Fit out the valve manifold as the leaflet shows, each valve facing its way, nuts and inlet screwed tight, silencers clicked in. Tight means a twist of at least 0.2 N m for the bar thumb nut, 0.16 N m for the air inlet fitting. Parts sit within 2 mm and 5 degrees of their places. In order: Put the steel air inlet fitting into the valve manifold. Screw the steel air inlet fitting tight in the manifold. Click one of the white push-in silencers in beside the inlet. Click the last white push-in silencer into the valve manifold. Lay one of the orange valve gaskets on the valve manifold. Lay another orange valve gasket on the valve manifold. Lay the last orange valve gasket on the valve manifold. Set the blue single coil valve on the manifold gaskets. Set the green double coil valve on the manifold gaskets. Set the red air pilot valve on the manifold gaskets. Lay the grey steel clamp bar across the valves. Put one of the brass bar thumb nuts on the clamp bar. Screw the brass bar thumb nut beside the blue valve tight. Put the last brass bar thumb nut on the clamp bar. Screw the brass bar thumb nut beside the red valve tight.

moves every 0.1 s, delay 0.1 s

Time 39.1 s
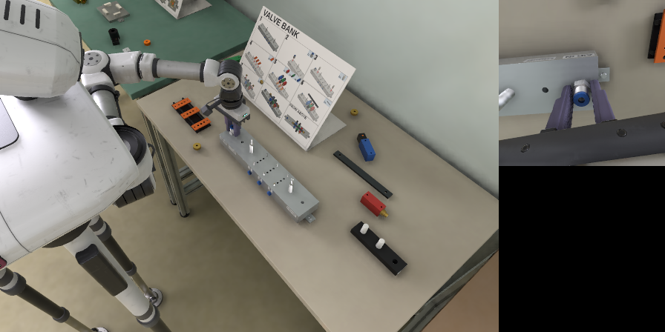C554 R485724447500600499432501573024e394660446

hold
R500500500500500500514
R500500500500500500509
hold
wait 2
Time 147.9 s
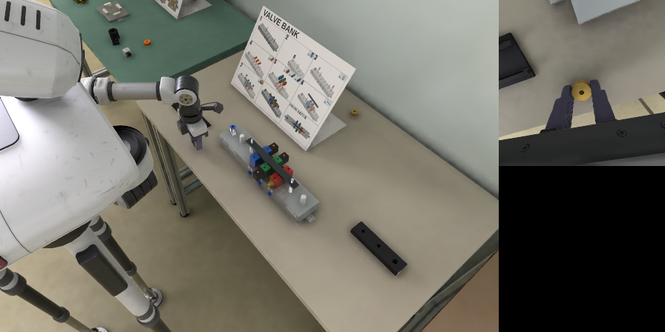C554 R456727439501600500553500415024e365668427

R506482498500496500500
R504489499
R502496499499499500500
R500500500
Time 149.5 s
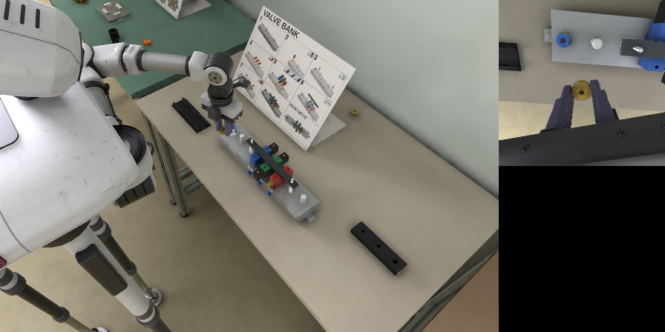C554 R485705431499600500587500451024e393650444

R536494491500483499500
R533498492500483499500
R528501493500485500500
R520505495500488500500
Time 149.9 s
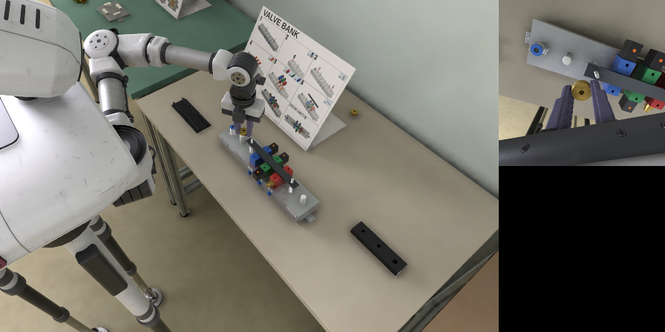C554 R496704428499600500596500471024e408645448

R512507497500491499500
R505506499
R502504499500499500500
hold
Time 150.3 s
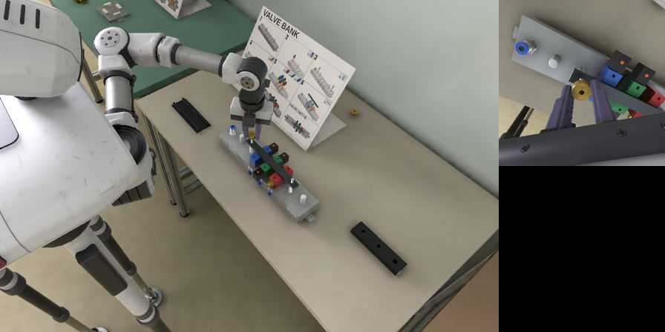C554 R500707427500600500598500479024e412645449

hold
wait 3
R499500500
hold
hold
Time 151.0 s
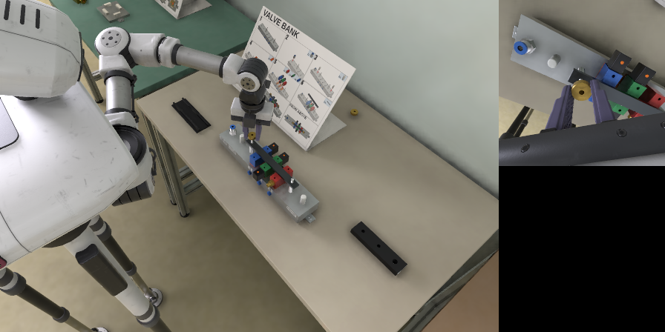C554 R500707427500600500598500479024e412645449

hold
R500501500
R500502500
R500503500
R500504500
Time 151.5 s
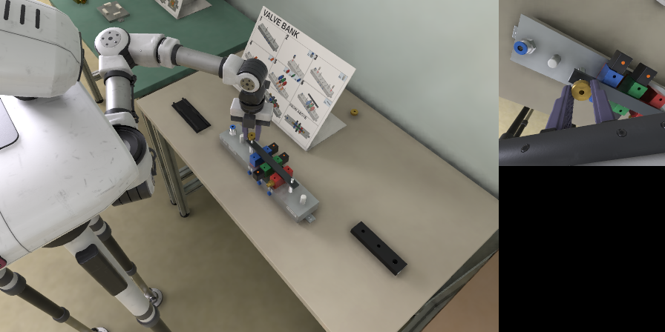C554 R500708427500600500598500479024e412646449

R500505500
R500504500
R500502500
hold
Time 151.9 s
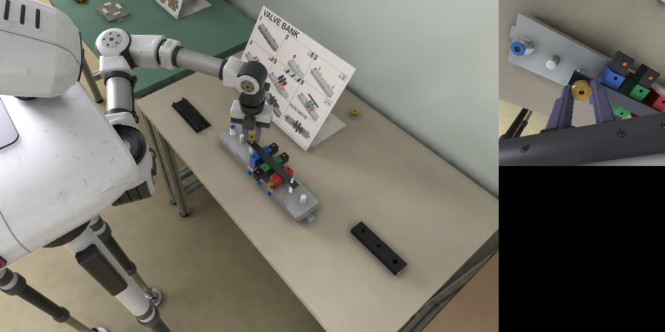C554 R500709427500600500598500479024e412646449

hold
R500502500
R500504500
R500506500
R499505500500503500500
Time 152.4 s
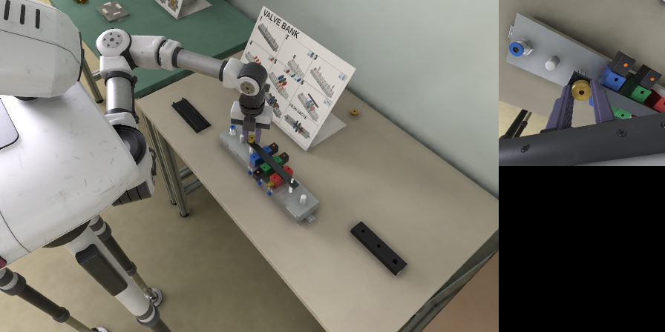C554 R500711427500600500598500478024e412647450

R499503500500521500500
R499502500500540500500e500514503
R500502500500550500500
R500502500500552500500
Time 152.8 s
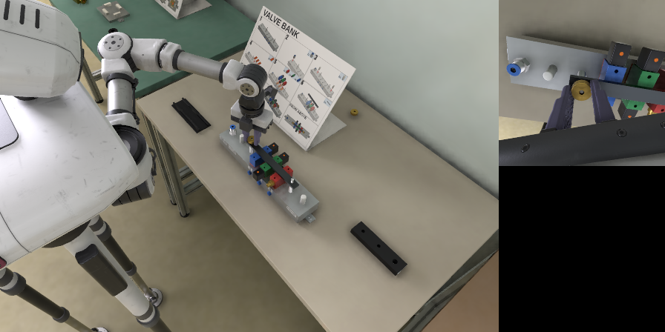C554 R500711427500600500577500436024e412651451

R500502500500553500500
R500502499500553500500
R500502499500552500500
R500502499499552500500
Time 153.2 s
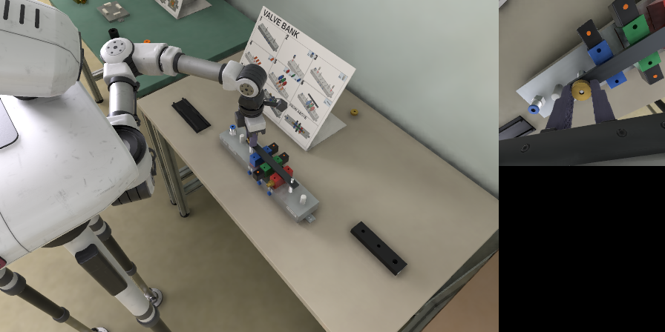C554 R499711428500600500511500401024e412655451

R500502499499553500500
R500502499500553500500
R500502498500553500500e501514502
R500502498500553500500
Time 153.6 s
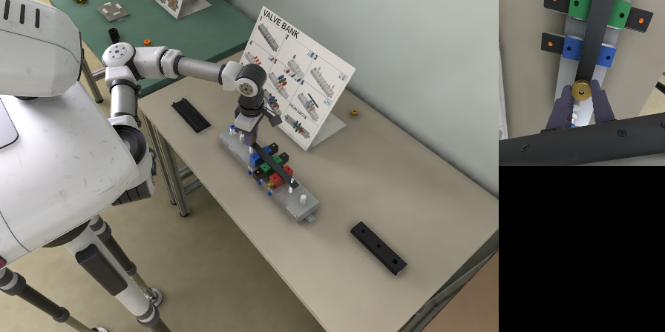C554 R500711428501600500439501421024e412660452

R500501498500553501500
R500501498500553501500
R500501498499553500500
R499501497499553500500
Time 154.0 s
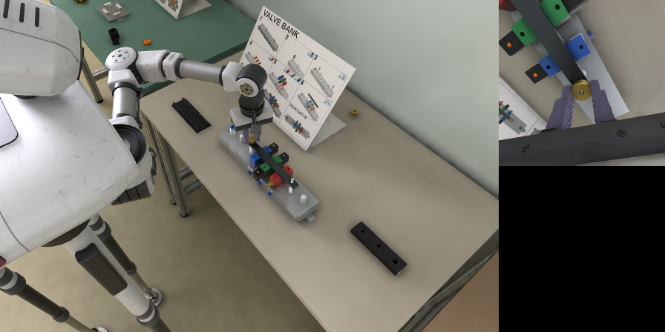C554 R500711428500600500401500485024e413663452

R499501497500553500500
R499501497500553501500
R499501497500552501500e500496500
R498501497499552501500e499491499
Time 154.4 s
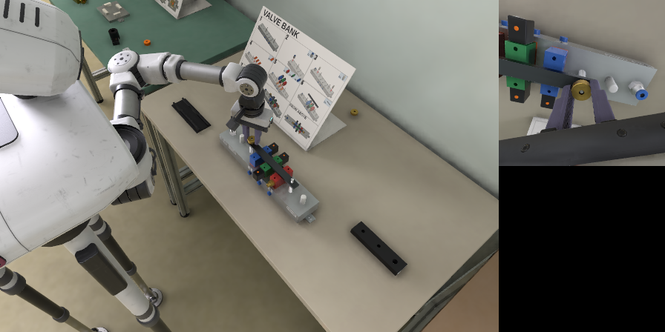C554 R500711428501600501418500558024e413664452

R498501498499553501500
R498501498500553501500
R498501498500553501500
R498501498500549501500
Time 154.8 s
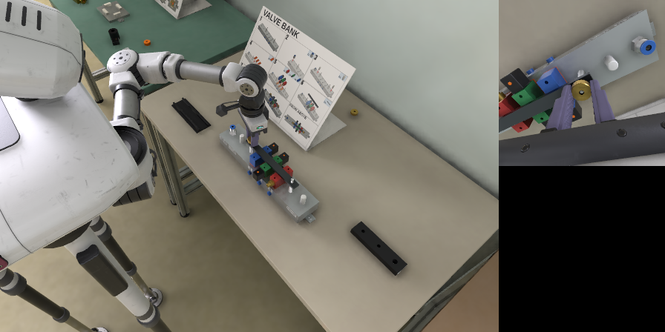C554 R500711428501600500481500598024e413665452

R498501498500531501500
R498501499500513501500
hold
hold
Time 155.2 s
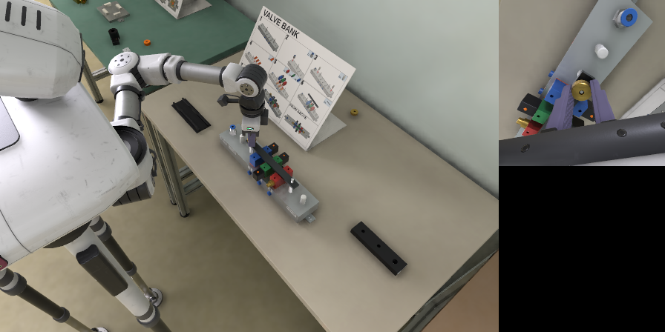C554 R500711427501600500510500600024e414666452

R498501499500500501514
R498501499500500501508
hold
hold
hold
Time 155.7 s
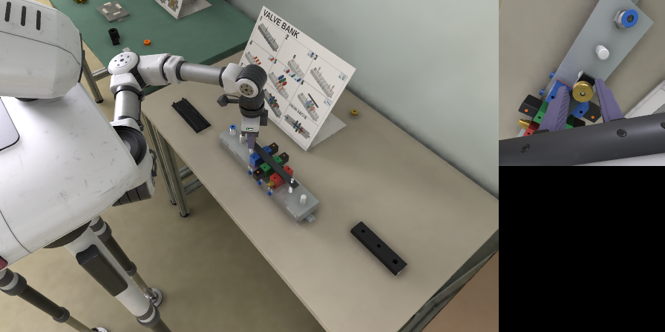C554 R500712427500600500510500600038e413666452

R500500500
R500500500500496500500
R500500500500477500500
R500500500500456500500
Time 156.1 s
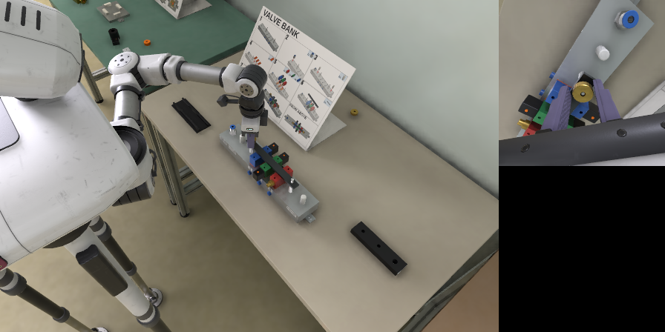C554 R500712427500600500496500600032e413665452

R500500500500446500500
R500500500500445500500
R500500500499445500500
R500499500499444500500
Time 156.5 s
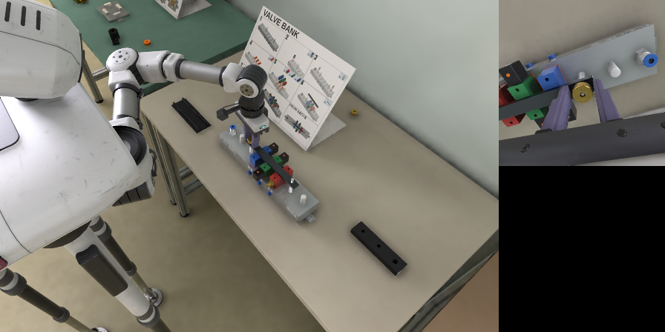C554 R500712427500600500433500574032e413661452

R500500500500444500500e500492499
R500500500500444500500
R500500500500444500500
R500500500500444500500
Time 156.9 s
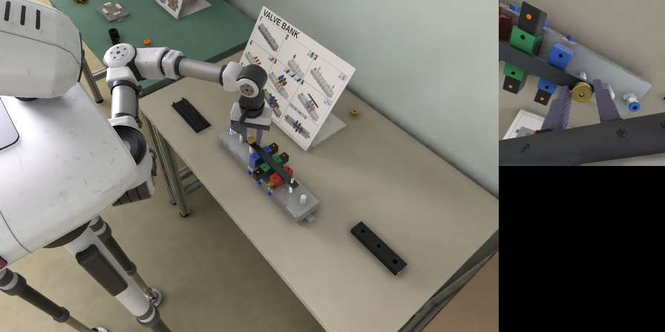C554 R500712427500600500400500490032e412657452

R500500500500444500500e499492499
R500500500500444500500
R500500500500445500500
R500500500500445500500
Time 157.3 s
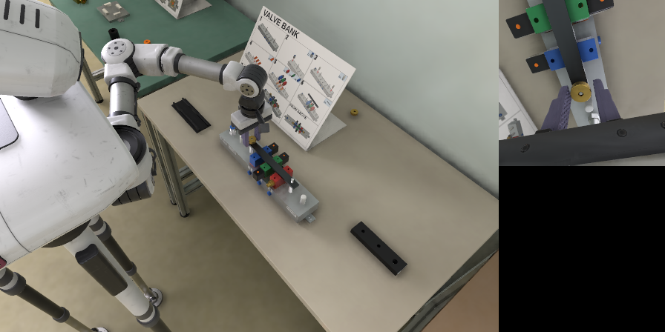C554 R500712427500600500439500420032e412653451

R500499500500444500500
R500499500500444499500
R500500500500444500500
R500500500500444500500
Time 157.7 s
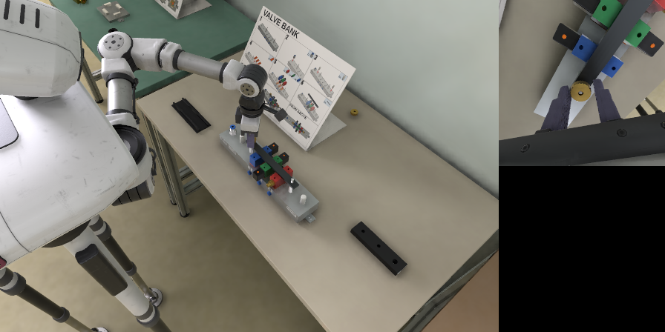C554 R500711427500600500507500400032e412647450

R500500500500444500500e500488497
R500500500500445500500
R500500500500445500500
R500500500500444500500
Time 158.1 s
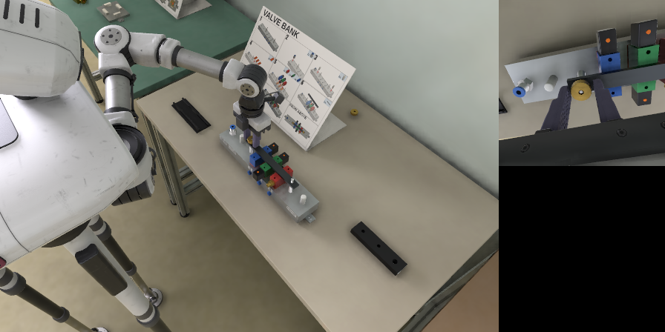C554 R500712427500600500578500437032e412641448

R500499500500444500500e499500500
R500499500500444500500e499504501
R500500500500444500500
R500500500500444500500e500501500
